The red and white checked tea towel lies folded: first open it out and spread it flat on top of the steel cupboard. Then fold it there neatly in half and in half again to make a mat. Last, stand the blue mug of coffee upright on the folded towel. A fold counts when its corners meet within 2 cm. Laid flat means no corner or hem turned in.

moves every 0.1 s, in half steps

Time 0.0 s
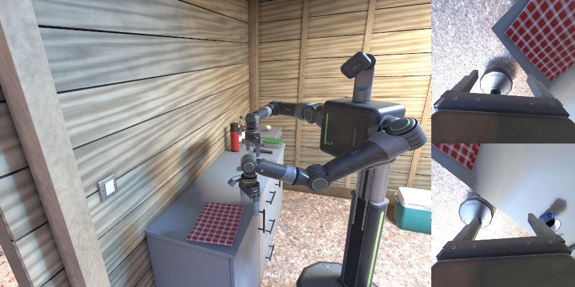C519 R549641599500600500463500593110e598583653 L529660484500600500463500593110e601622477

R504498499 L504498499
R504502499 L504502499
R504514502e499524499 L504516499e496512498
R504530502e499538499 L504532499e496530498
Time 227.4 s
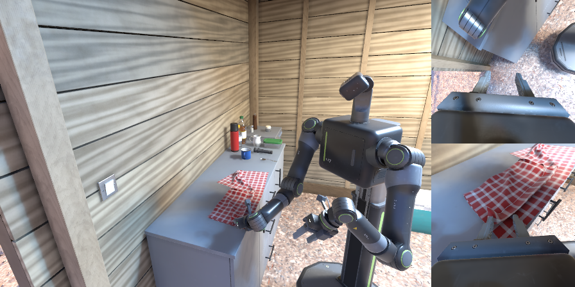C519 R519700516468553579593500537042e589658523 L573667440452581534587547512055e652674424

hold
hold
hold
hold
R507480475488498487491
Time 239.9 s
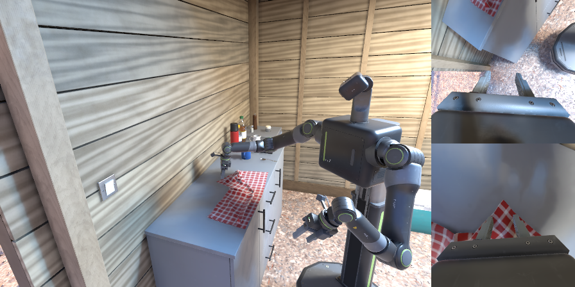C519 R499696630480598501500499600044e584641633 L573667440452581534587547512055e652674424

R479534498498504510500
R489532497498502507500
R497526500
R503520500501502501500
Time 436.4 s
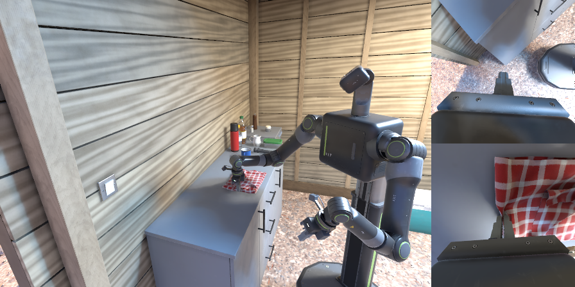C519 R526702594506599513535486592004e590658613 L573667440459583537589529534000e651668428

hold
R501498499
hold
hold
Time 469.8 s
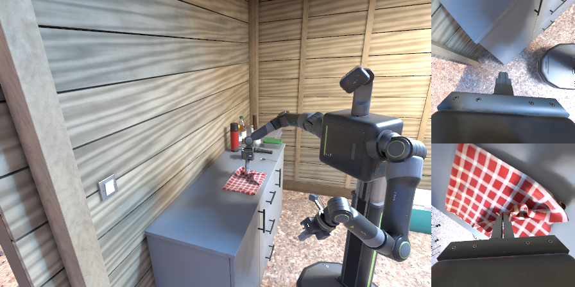C519 R544691637489594469484529594002e615603658 L573667440459583537589529534000e652668428

R534502507487462525500
R534504507486462526500
R531506507487462528500
R529508509489464529500
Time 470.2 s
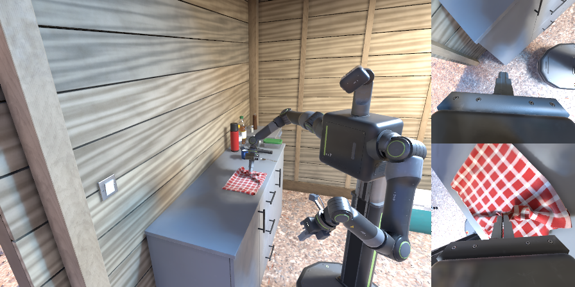C519 R551693639482587454449532580002e620601660 L573667440459583537589529534000e651668428

R531510510490464531500
R532510509491464532500
R533510510491466532500
R533512510493468534500
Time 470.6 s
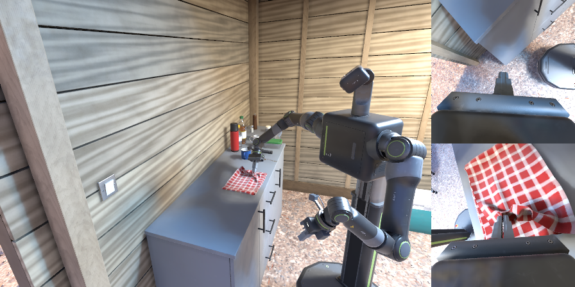C519 R558696642476577442424522561002e626606660 L573667440459583537589529534000e651668428

R533514510493472534500
R535514512494474529500
R531510510496480522500
R524508505496488517500
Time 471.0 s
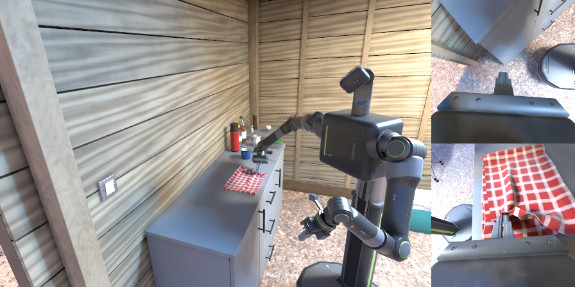C519 R564699644472569434411507545002e631613659 L573667440459583537589529534000e651668428

R515504502498494510500
R506500500
hold
hold
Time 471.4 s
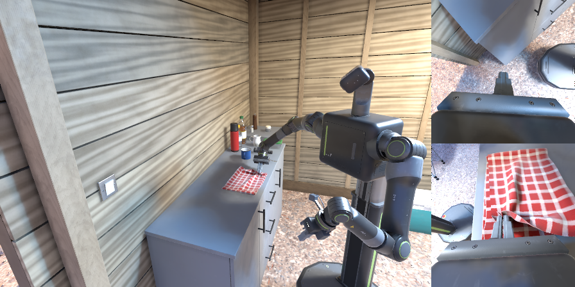C519 R566700645470567432409503542002e633615658 L573667440459583536589529534000e651668428

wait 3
R501498499
hold
hold
R503504500
R504508502
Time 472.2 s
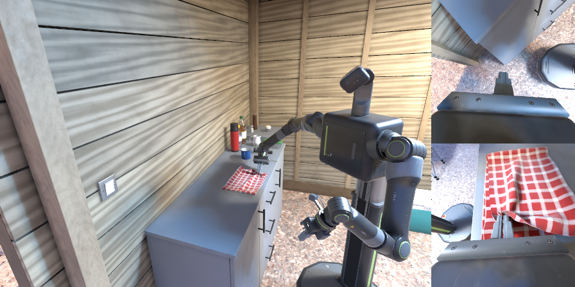C519 R566700645470566431409503542002e632616658 L573667440459583537589529534000e651668428

R506508503
R506510503503498500500
hold
hold
hold
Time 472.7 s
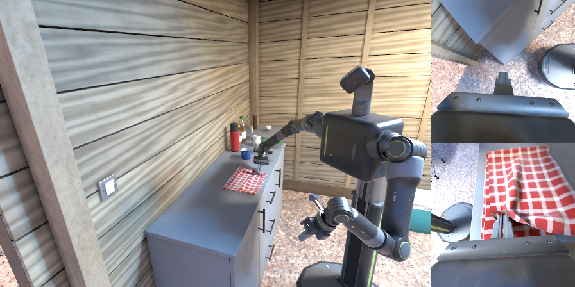C519 R566701645471567431409502541002e632618657 L573667440459583537589529535000e651668428

R513504496501500499540
R523504493501500499540
R529504490501500499540
R526504490501500499540
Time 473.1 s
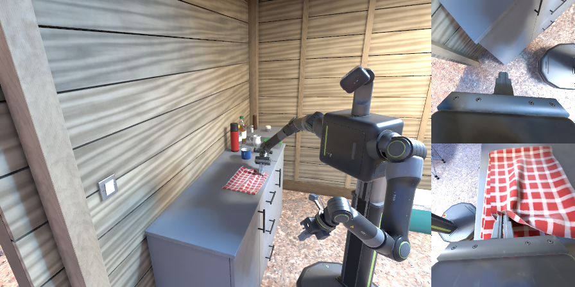C519 R569701645471567431409502541002e635616658 L573667440459583537589529534000e651668428

R519504494501500499540
R507498496500500500529
hold
hold
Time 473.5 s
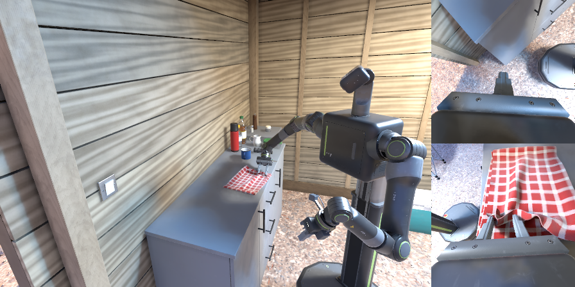C519 R572702644471567431409503542042e636615658 L573667440459583536589529534000e651668428

hold
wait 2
R503500500
R500502500
R494502503501496501500
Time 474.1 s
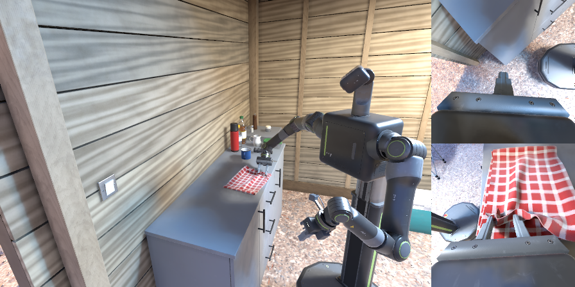C519 R571702644471567431409503541044e636615658 L573667440459583537589529534000e651668428

R487502506501494501500
R483502508500494500500
R481502509501494499500
R480502507503494500500
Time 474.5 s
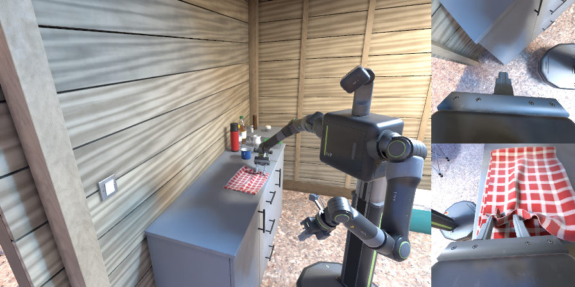C519 R568702645475567430407503537044e632619657 L573667440459583537589529534000e651668428

R481500506501494501500
R483500508500494500500
R481502509500494500500
R480502507501494501500
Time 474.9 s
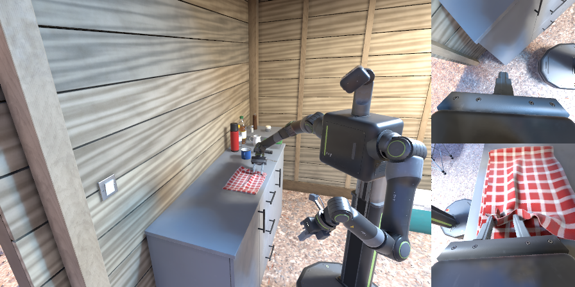C519 R564702647478567429405503532044e627623655 L573667440459583537589529534000e651668428

R484500506501496501500
R490502504
hold
hold
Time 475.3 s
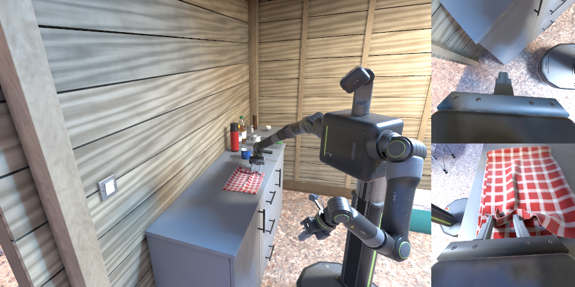C519 R561702648479567428405503530044e624625654 L573667440459583537589529534000e651668428

hold
R507496510504500499500
R510492520506502497500
R517486528507504496500
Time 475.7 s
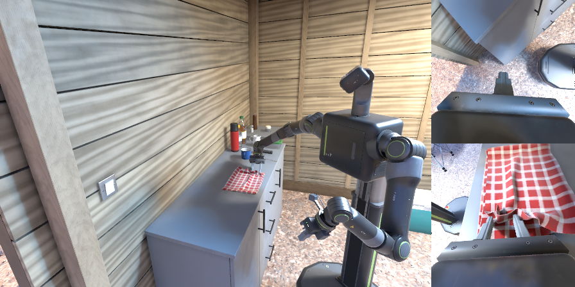C519 R562701650480568430405503531044e624623655 L573667440459584536589529534000e651668428

R523482531510504493500
R528478531515506492500
R532476530515506492500
R534476526510506493500
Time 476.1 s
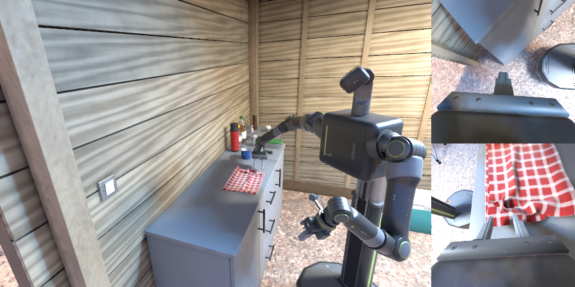C519 R568697658481577438407506535044e627613659 L573667440459583537589529534000e652668427

R532480520509504495500
R521488511
hold
hold
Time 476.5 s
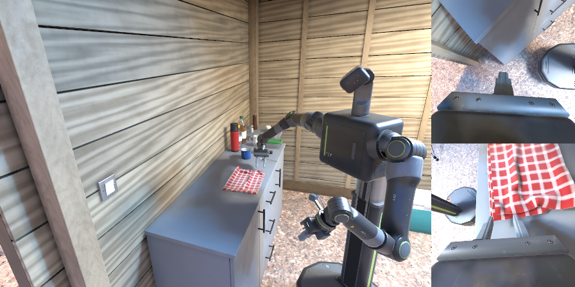C519 R572695661482579441407506537044e629606660 L573667440459583536589529534000e651668428

hold
hold
hold
R479478503503514489500
R456462505508528476500
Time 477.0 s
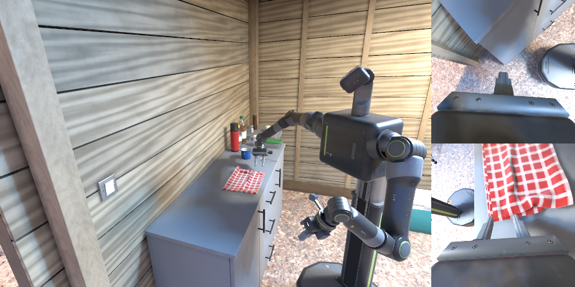C519 R568692661482581444411511544044e627604660 L573667440459583536589529534000e651668427

R450464502512538468500
R456472499515546465500
R462478499516550467500
R465484500516552470500
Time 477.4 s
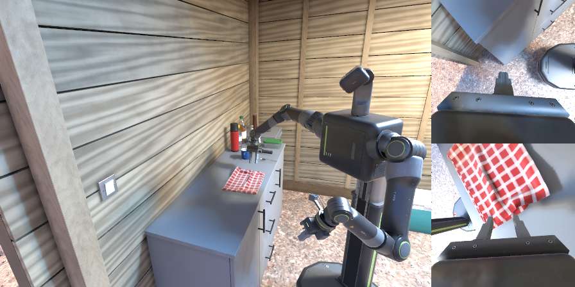C519 R558687662487590459437525573044e619594660 L573667440459583537589529534000e651668427

R465490500516554472500
R463494498517554474500
R463496498518556475500
R463496495518556478500
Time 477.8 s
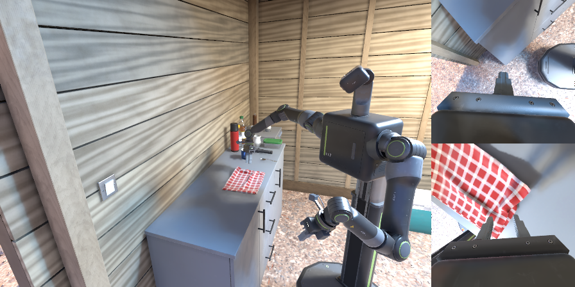C519 R549686661492597476477522595044e614593659 L573667440459584536589529534000e652668428

R462496497518558481500
R460498498519558483500
R456498496522558486500
R451500496522556488500
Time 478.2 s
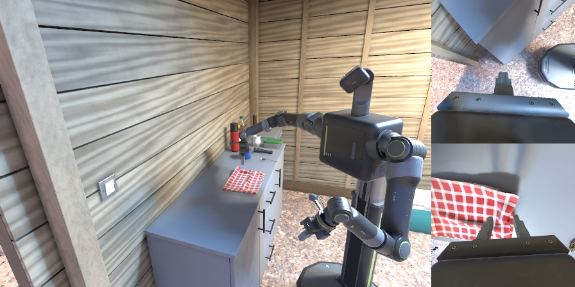C519 R539686661498600493522507597044e609603657 L573667440459583536589529534000e652668428

R448514499516542494500
R449532500510526496500
R466546498506512497500
R484552501503504500500
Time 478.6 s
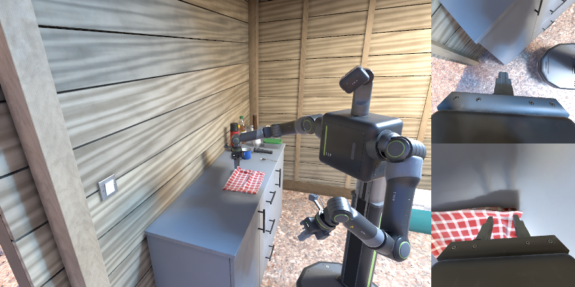C519 R529694661501600500539500592044e600621649 L573667440459584536589529534000e652668428

R496546504
R497534506
R497526503
R497520500
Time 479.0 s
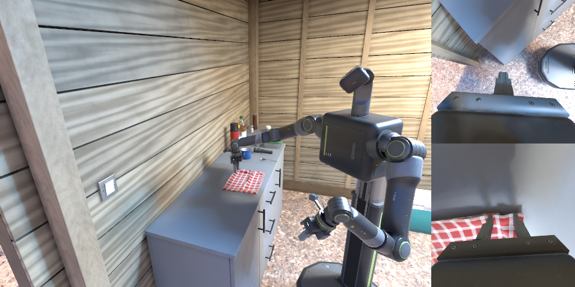C519 R527702662500600500539500592044e597628644 L573667440459583536589529534000e652668427

R500510500
hold
hold
hold
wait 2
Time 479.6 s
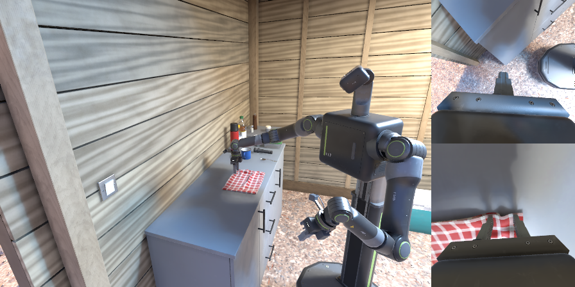C519 R527703662500600500539500592044e596630643 L573667440459583536589529534000e652668428

R503488500
R503476500
R506468503
R510462508
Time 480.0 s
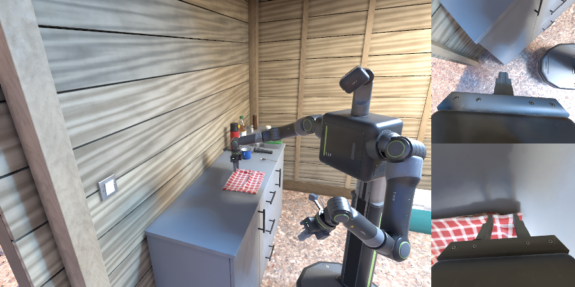C519 R527698663500600500539500592044e597627645 L573667440459583537589529534000e652668428

R515460516
R519460521
R520462522
R517466522
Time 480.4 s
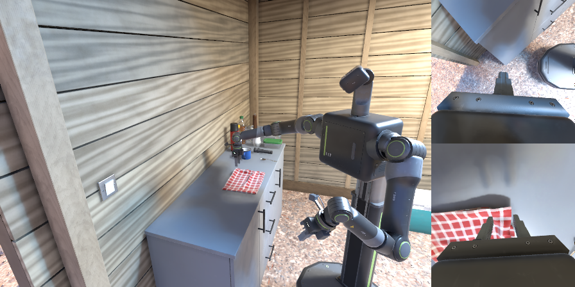C519 R531690667500600500539500592044e600619650 L573667440459583537589529534000e652668427

R512480513
hold
hold
hold
R518498481500524500514
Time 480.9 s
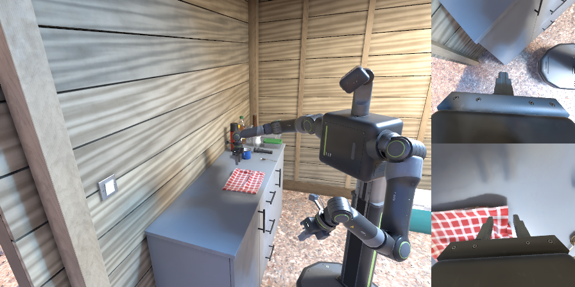C519 R531689669500600500539500592044e601616651 L573667440459583536589529534000e652668427

R533500462500550500500
R535500461500558500500
R531500466499560501500
R527502470499560501500
